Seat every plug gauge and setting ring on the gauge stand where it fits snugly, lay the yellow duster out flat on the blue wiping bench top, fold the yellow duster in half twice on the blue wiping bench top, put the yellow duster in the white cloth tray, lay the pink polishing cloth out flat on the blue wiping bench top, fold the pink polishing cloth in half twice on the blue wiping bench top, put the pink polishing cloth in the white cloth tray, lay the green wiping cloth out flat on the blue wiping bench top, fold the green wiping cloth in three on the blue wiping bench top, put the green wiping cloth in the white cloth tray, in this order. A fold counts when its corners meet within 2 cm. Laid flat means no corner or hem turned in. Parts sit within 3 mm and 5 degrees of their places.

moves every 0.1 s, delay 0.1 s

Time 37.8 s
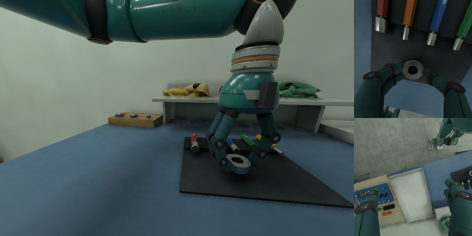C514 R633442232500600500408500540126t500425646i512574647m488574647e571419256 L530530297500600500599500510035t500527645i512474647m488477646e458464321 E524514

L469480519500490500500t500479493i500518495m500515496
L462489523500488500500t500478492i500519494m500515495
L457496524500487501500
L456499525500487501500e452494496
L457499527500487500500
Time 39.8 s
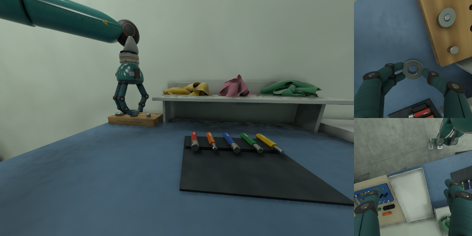C514 R631440232500600500409500541126t500425646i512574647m488574647e570418256 L463519356500600499561501579034t500527645i512474647m488477646e403457312 E524514

L511501538501495500500
L510501537501496500500
L509506531501496501500
L508507523
L505509514501498500500
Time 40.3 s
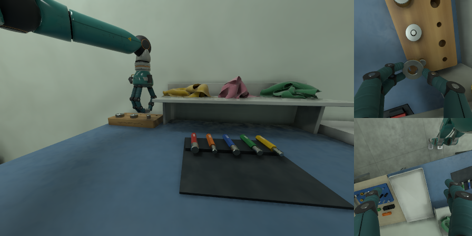C514 R633443232500600500408500540126t500425646i512574647m488574647e571420256 L469523374500600499553501585034t500527645i512474647m488478646e421462317 E524514

L502510506
L500507502
hold
hold
hold
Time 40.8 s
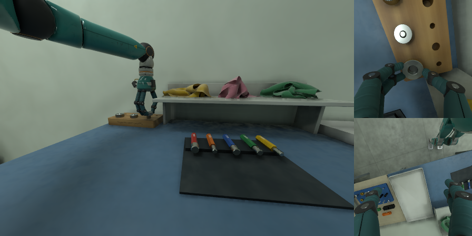C514 R633442232500600500408500540126t500425646i512574647m488574647e571419256 L470527378500600500552500586034t500527645i512474647m488478646e424465319 E524514

hold
L502499500
L503499501
L502501501
L501503500
L500504500
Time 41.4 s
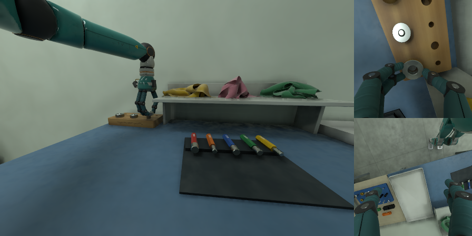C514 R633442232500600500408500540126t500425646i512574647m488574647e571419256 L470527378500600500551500586034t500527645i512474647m488478646e425465319 E524514

L500504500
L500505500
L500503500
hold
hold
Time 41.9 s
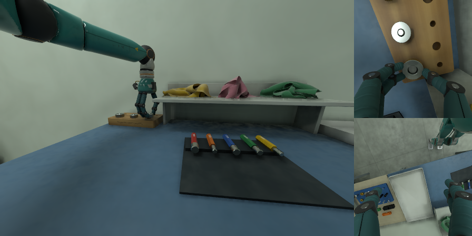C514 R633442232500600500408500540126t500425646i512574647m488574647e571419256 L470529378500600500551500586034t500527645i512474647m488478646e425466319 E524514

hold
L500500500
L500501500
L500502500
L500503500
hold
L500502500
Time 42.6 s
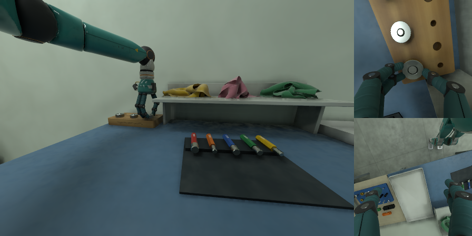C514 R633442232500600500408500540126t500425646i512574647m488574647e571419256 L470530378500600500551500586033t500527645i512474647m488478646e425466319 E524514

hold
L501501500
hold
hold
L501501500t500483495i500514496m500511497
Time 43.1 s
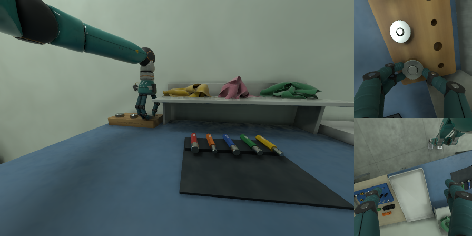C514 R633442232500600500408500540126t500425646i512574647m488574647e571419256 L470531378500600500551500586033t500526645i512474647m488478646e425467319 E524514

Lt500494499i500505499m500504499
Lt500501500i500499500m500499500
Lt500502500i500498500m500498500
Lt500503500i500497500m500497500
Lt500504500i500496500m500496500
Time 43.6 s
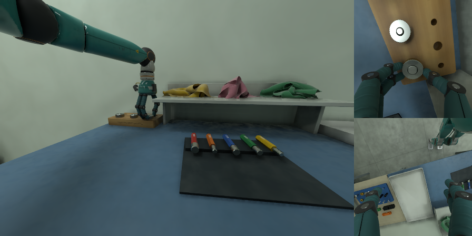C514 R633443232500600500408500540126t500425646i512574647m488574647e571419256 L471531378500600500552500586039t500529645i512471647m488475646e425467319 E524514

Lt500508500i500492500m500489500
Li500492500
Li500495500
Li500499500
hold
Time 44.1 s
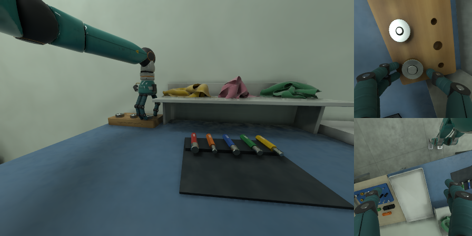C514 R633442232500600500408500540126t500425646i512574647m488574647e571419256 L471531378500600500552500586056t500537645i512464647m488464646e425467319 E524514

hold
hold
hold
L499500500
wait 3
L500496500
L500490500
L500482499500501500500
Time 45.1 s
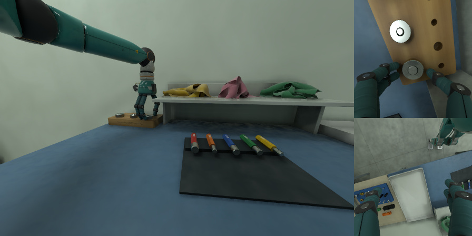C514 R633442232500600500408500540126t500425646i512574647m488574647e571419256 L470530378500600500552500586055t500537645i512464647m488464646e425467319 E524514

L498478495500502500500
L495482481500506500500
L493490471500509500500
L494496477
L498499492499502500500
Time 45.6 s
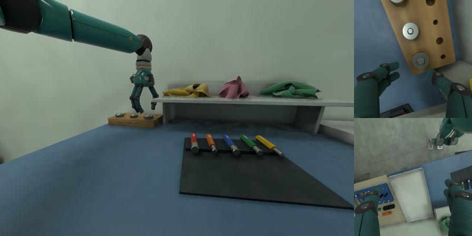C514 R633442232500600500408500540126t500425646i512574647m488574647e571419256 L469522371500600501558499581056t500537645i512464647m488464646e418462316 E524514

L500500500499501500500
hold
hold
L496499482500505500500t500498500i500503500m500502500
L493499465500510500500t500489500i500511500m500511500
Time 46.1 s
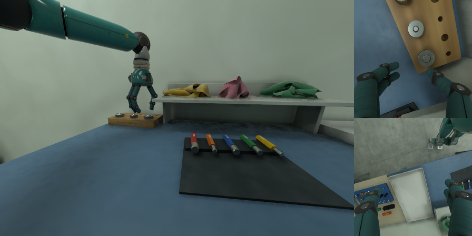C514 R633442232500600500408500540126t500425646i512574647m488574647e571419256 L468521369500600500560500580056t500537645i512464647m488464646e416461315 E524514

L491499456500512500500t500488500i500512499m500512500
L492498455500513500500t500492500i500508500m500507500
L498498457499514500500t500495499i500505499m500504499e479490486
L506499461499515500500t500497500i500503500m500502500
L515500465499516500500t500495499i500504499m500504499
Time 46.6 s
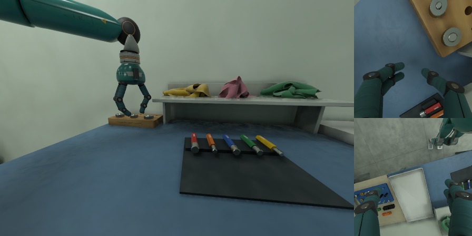C514 R633442232500600500408500540126t500425646i512574647m488574647e571419256 L465520348500600501576500565034t500526645i512475647m488475646e402457308 E524514

L522499470499516500500t500488496i500509497m500509498
L532500478499516500500t500499500i500501500m500501500
L539500485499515500500t500494498i500505499m500505499
L544500490500515500500t500506503i500497502m500497502
L545500492500515500500e538503517
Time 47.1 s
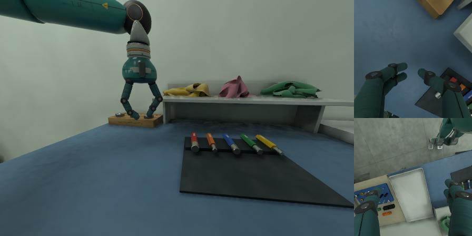C514 R633442232500600500408500540126t500425646i512574647m488574647e571419256 L479520334500600500592500540021t500519644i512481645m488480645e408457311 E524514

L547501493500515500500t500505502
L548502494500514499500
L548504494500514500500
L547500494500514500500
L547500494500514500500
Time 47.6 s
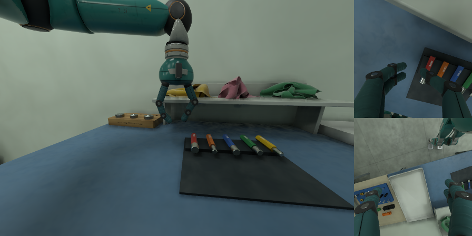C514 R633443232500600500408500540126t500425646i512574647m488574647e571420256 L504521330500600500599500514027t500523646i512479647m488478647e431461320 E524514

L544502495500514499500e542502503
L535507496500511499500
L523512497500508499500
L511511498
L503510499
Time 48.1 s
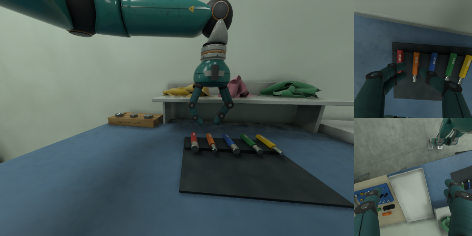C514 R633442232500600500408500540126t500425646i512574647m488574647e571419256 L525524328500600500600500490027t500523646i512479647m488478647e451463322 E524514

L500506500
hold
hold
hold
L500503500
L501507500
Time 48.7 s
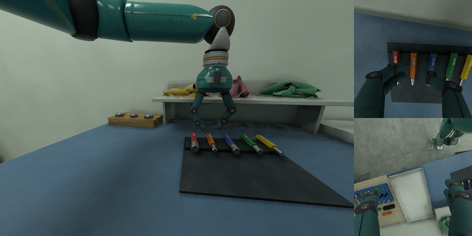C514 R633442232500600500408500540126t500425646i512574647m488574647e571419256 L526526328500600500600500491027t500523646i512479647m488478647e451464322 E524514

L501511500
L500512500
L500513500
L500512500
L500510500
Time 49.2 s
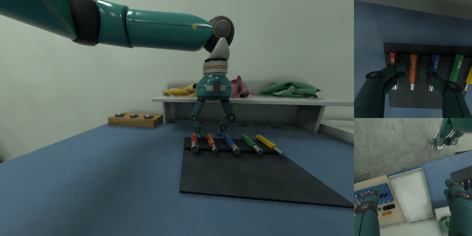C514 R633442232500600500408500540126t500425646i512574647m488574647e571419256 L526532328500600500600500491027t500523646i512479647m488478647e452467322 E524514

L500508500
hold
L500501500
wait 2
L501501499t500495500i500505500m500505500
hold
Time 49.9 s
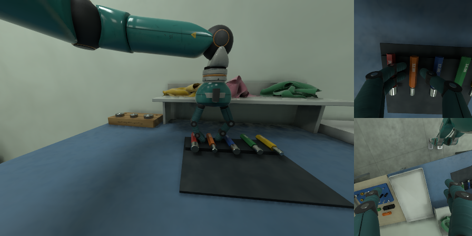C514 R633442232500600500408500540126t500425646i512574647m488574647e571419256 L526535328500600500600500491027t500523646i512479647m488478647e452469322 E524514

Lt500495500i500505500m500506500
Lt500495500i500505500m500506500
Lt500495500i500505500m500506500
Lt500495500i500505500m500506500
Lt500500499i500501500m500506500
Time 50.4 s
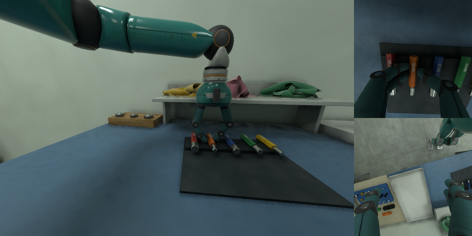C514 R633442232500600500408500540126t500425646i512574647m488574647e571419256 L526535328500600500600500491014t500516646i512485647m488484647e452469322 E524514

Lt500494498i500505498m500506498
Lt500482492i500514494m500515494
Lt500477489i500518492m500518491
Lt500481491i500515494m500515493
Lt500485493i500512495m500513494
Lt500490496i500509497m500509497
Lt500494498i500506498m500506498
Lt500496499i500504499m500503499
Lt500498499i500501499m500501499
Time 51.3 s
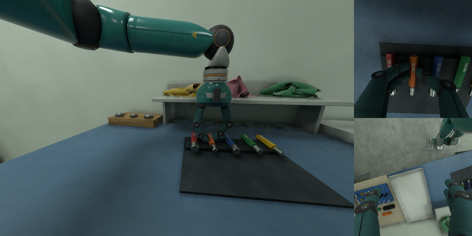C514 R633442232500600500408500540126t500425646i512574647m488574647e571419256 L526535328500600500600500491010t500514645i512487647m488487647e452469322 E524514

Lt500500499i500499500m500499500
Lt500501500i500498500m500499500
Lt500503500i500497500m500497500
Lt500504500i500496500m500496500
L500501500
Lm500497500
L500501500m500497500
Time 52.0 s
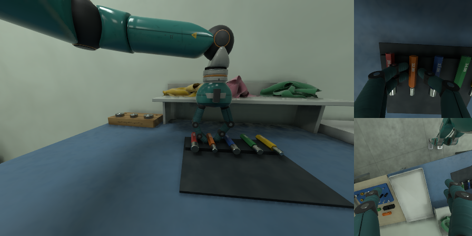C514 R633442232500600500408500540126t500425646i512574647m488574647e571419256 L526535328500600500600500491020t500519645i512482646m488482646e452469322 E524514

L500502499m500497500
L501503499
Li500498500
hold
Lm500498501
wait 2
Lt500496501i500503501m500504501
Li500504501
Lt500496500m500505500
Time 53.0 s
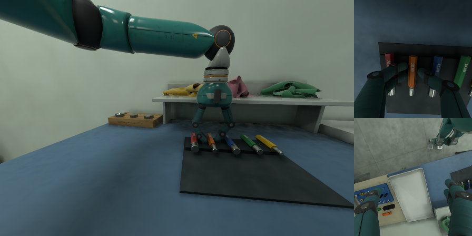C514 R633442232500600500408500540126t500425646i512574647m488574647e571419256 L527535327500600500600500491019t500518646i512482647m488481647e452469322 E524514

Lt500494500i500506500m500506500
Lt500494499i500506499m500507499
L501504499500500500500t500499499i500507499
Lt500493497i500507498m500505498
Lt500481491i500515494m500514494
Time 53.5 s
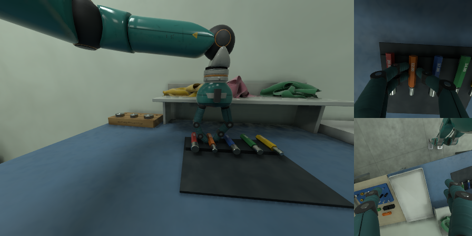C514 R633442232500600500408500540126t500425646i512574647m488574647e571419256 L526535328500600500600500491013t500515646i512484647m488485647e452469322 E524514

L501503500t500471484i500523490m500522490
L501502500t500471483i500524488m500523489
L500500499t500476487i500521491m500520491
Lt500481490i500518492m500517493
Lt500485493i500514495m500514495
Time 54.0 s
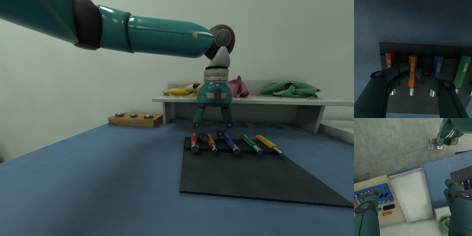C514 R633442232500600500408500540126t500425646i512574647m488574647e571419256 L526535327500600500600500491009t500512645i512486647m488486646e452469322 E524514

Lt500489495i500511496m500510496
Lt500493497i500508497m500507497
Lt500496499i500505498m500504498
hold
Lm500504499
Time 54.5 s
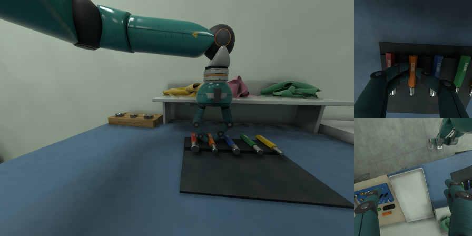C514 R633442232500600500408500540126t500425646i512574647m488574647e571419256 L526535327500600500600500491011t500513645i512485647m488485646e452469322 E524514

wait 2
L500499500
L501496500
L501492499
L500489498i500504499
L499486496t500497499m500503499
L498484494t500497499i500502500m500503499
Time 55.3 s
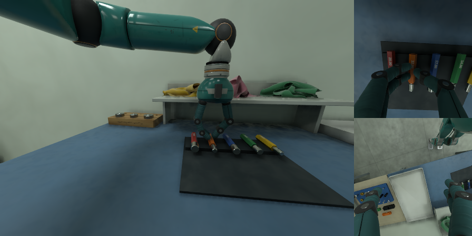C514 R633442232500600500408500540126t500425646i512574647m488574647e571419256 L526532327500600500600500491003t500509644i512489645m488488646e452467322 E524514

L498483492t500500501i500500501m500501501
L498484492t500499502i500502502m500502502
L498488493t500499502i500502501m500502501
L498492495t500498501i500504501m500504501
L499496498t500498499i500502499m500502499
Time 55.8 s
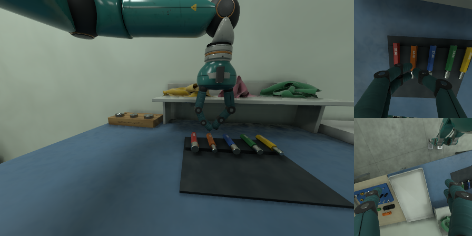C514 R633442232500600500408500540126t500425646i512574647m488574647e571419256 L526524323500600500600500491000t500507645i512491647m488491647e451463322 E524514

Lt500486493i500511495m500511495
Lt500476485i500519490m500519490
Lt500473482i500522488m500522488
Lt500480487i500516492m500516492
Lt500488494i500508497m500508497
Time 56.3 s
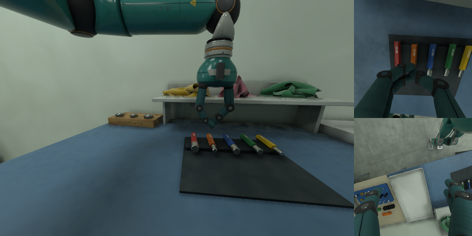C514 R633442232500600500408500540126t500425646i512574647m488574647e571419256 L525523322500600500600500491000t500500642i512497645m488497645e450463322 E524514

Lt500519508i500481507m500481507
Lt500552510i500457508m500457508
Lt500570504i500437502m500442504
Lt500557496i500451498m500452498
Lt500529494m500471496
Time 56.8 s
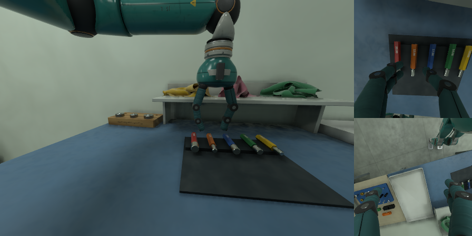C514 R633442232500600500408500540126t500425646i512574647m488574647e571419256 L525523322500600500600500491085t500554652i512450653m488452653e450463322 E524514

Lt500514495i500483495m500481494
hold
Lt500505498
Lt500496499i500502499m500502499
L500503500t500488500i500511500m500512500
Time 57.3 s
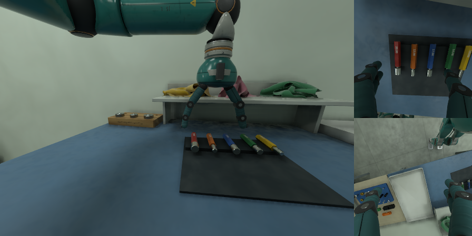C514 R633442232500600500408500540126t500425646i512574647m488574647e571419256 L525523322500600500600500491126t500575646i512427647m488427647e450463322 E524514

L501507501t500487500i500511500m500512500
L501510502t500489500i500511500m500511500
L501510503t500493500i500510500m500511500
L502509503t500495500i500511500m500511500
L502508502t500495500i500511500m500511500
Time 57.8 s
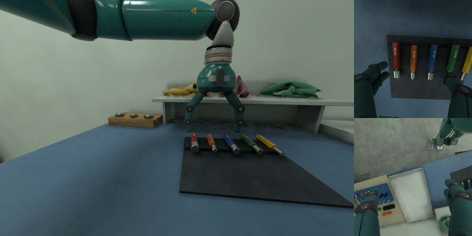C514 R633442232500600500408500540126t500425646i512574647m488574647e571419256 L526527323500600500600500491097t500558646i512444647m488445647e451465322 E524514

Lt500494500i500510500m500511497
Lt500493500i500511495m500511493
Lt500492500i500511491m500512487
Lt500491498i500513485m500512487
Lt500491495i500511488m500511491
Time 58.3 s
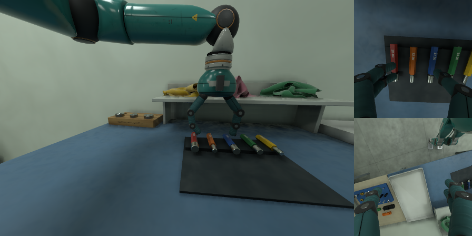C514 R633442232500600500408500540126t500425646i512574647m488574647e571419256 L526528324500600500600500491069t500549646i512462641m488464637e451466322 E524514

Lt500491491i500510492m500510495
Lt500490488i500510497m500509498
Lt500489488i500506499m500506499
Lt500491492i500505500m500503500
Lt500493496i500502500
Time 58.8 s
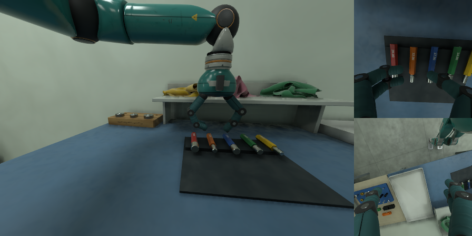C514 R633442232500600500408500540126t500425646i512574647m488574647e571419256 L526528324500600500600500491038t500532631i512476630m488477630e451466322 E524514

Lt500494499
Lt500495500
Lt500495500i500501500
L499497500t500499500
L497492499t500499500i500502500m500502500
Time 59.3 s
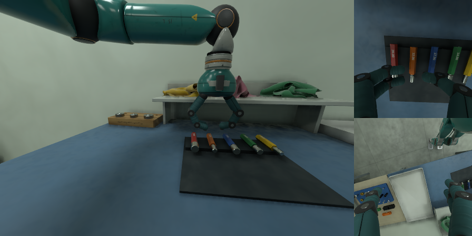C514 R633442232500600500408500540126t500425646i512574647m488574647e571419256 L526528324500600500600500491029t500524629i512478630m488478630e451466322 E524514

L495482497500501499500i500499500m500500501
L493473495501502498500i500499500m500500501
L486467493502502495500i500499500m500499500e477480498
L477464491503503491500
L471465490504504488500
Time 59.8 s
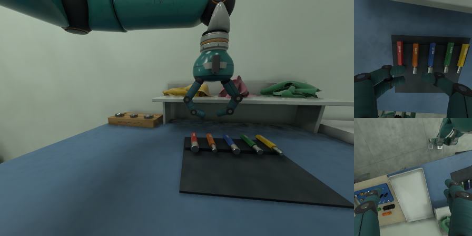C514 R633442232500600500408500540126t500425646i512574647m488574647e571419256 L522517322504600502599496488028t500523629i512478630m488478631e445460321 E524514

L469468489505505486500
L471471489505505486500
L474475490504505488500
L482482492502504491500
L489488495501502494500
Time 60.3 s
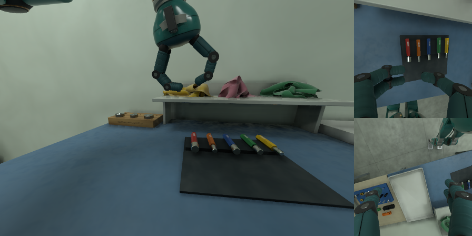C514 R633442232500600500408500540126t500425646i512574647m488574647e571419256 L508501316528596510594475479028t500523629i512478630m488478631e417453315 E524514

L495494498
hold
L500500500500500500500
hold
hold
Lt500504505i500496504m500496504
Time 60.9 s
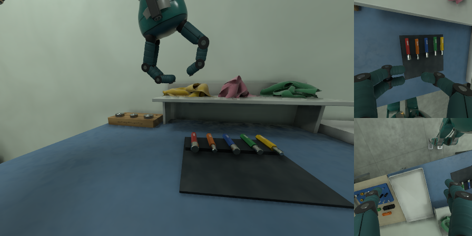C514 R633442232500600500408500540126t500425646i512574647m488574647e571419256 L505497315533594510592470477028t500523629i512478630m488478631e411452312 E524514

Lt500517514i500482513m500482513
Lt500534517i500463517m500463517
Lt500542512i500460512m500460512
Lt500531504i500467503m500467503
Lt500520498m500482498
